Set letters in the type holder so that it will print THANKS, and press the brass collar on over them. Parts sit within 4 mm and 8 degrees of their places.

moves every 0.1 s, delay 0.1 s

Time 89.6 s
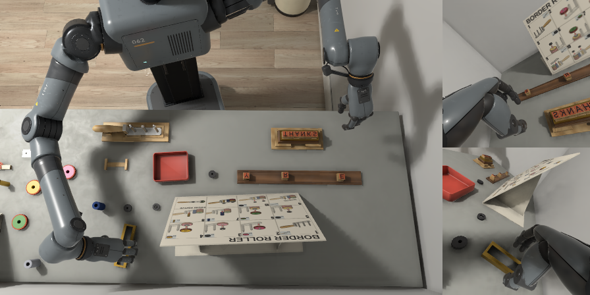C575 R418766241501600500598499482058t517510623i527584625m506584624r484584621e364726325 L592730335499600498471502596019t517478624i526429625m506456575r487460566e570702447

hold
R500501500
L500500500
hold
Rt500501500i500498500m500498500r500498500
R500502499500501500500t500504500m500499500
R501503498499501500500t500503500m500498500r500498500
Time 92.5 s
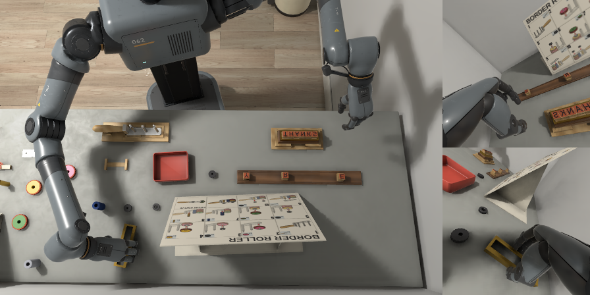C575 R418771240502600499598498481035t517524623i526575624m506575624r485575621e364728326 L592730335499600498471502596019t517478624i526429625m506456575r487460566e570702446

Rt501517496i499488498m500493499r500496499
Rt501518496i499488498r500496499
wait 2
R499498500
R499496500
R500493500
R500490500
R500488500
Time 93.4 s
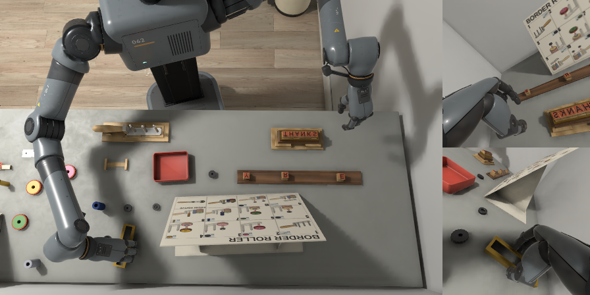C575 R418769240502600499598498481035t517523623i526574624m506574624r485574621e364727326 L592730335499600498471502596019t517478624i526429625m506456575r487460566e570702446

R500487500
R500491500
hold
Rt503519495m500495499
hold
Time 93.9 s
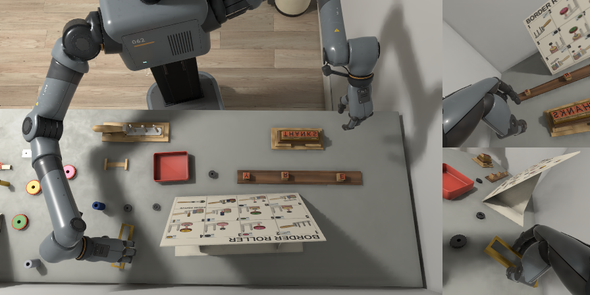C575 R418765240502600499598498481035t517523623i526574624m506574624r485574621e363726325 L592730335499600498471502596019t517478624i526429625m506456575r487460566e570702446

hold
R500498501500501500500
R500495502500502500500
R500490504500503500500
R500486507500505500500
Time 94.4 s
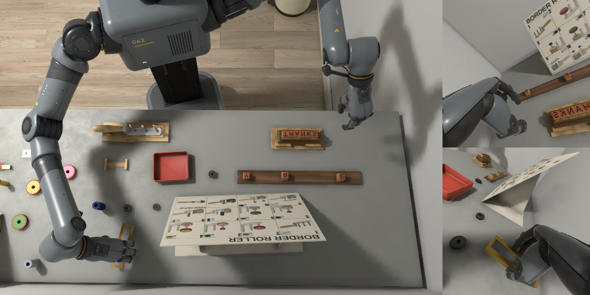C575 R418764241502600499598498479035t518523623i526574625m506574624r485574621e362726326 L592730335499600498471502596019t517478624i526429625m506456575r487460566e570702446

R501483511500507500500e485495508
R502482515500508500500
R502482521500509500500
R503483526501511500500
R504485531501512500500
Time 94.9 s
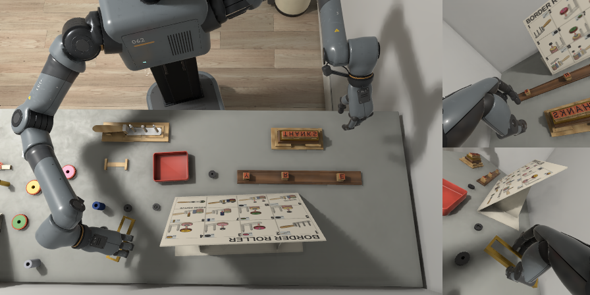C575 R419755249501600499594498465035t518523623i526574625m506574624r485574621e352724333 L592730335499600498471502596019t517478624i526429625m506456575r487460566e570702446

R507486534500512500500
R509489537500513500500
R511490539500514500500
R513492539501514500500
R517494539501514499500
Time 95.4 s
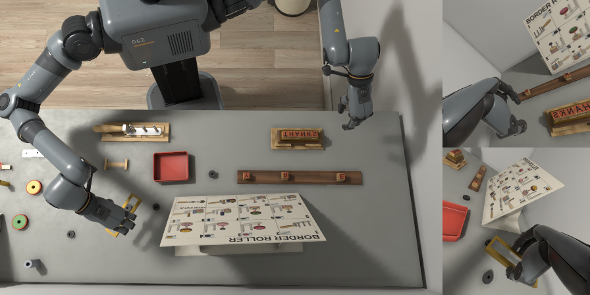C575 R423749268501600498582499443035t518523623i526574625m506574624r485574621e342723345 L592730335499600498471502596019t517478624i526429625m506456575r487460566e570702446

R520496538501514499500
R522498538500515500500t501519495
R525500535500514501500
R528501531501514500500
R528500525501512500500e521522486
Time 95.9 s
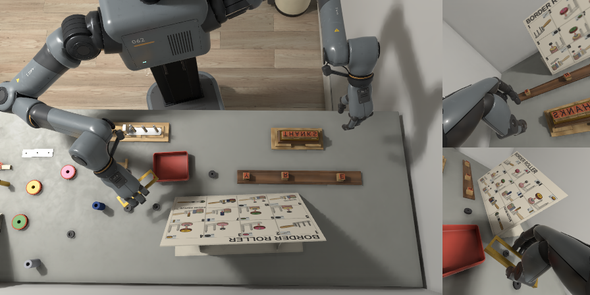C575 R435747288500600498565499424035t517523623i526574625m506574624r485574621e342726347 L592730335499600498471502596019t517478624i526429625m506456575r487460566e570702446

R527500520500511500500e540549490
R528500517500511500500e548552492
R529500515501511500500e542530486
R528499512500510500500
R526500509500509500500
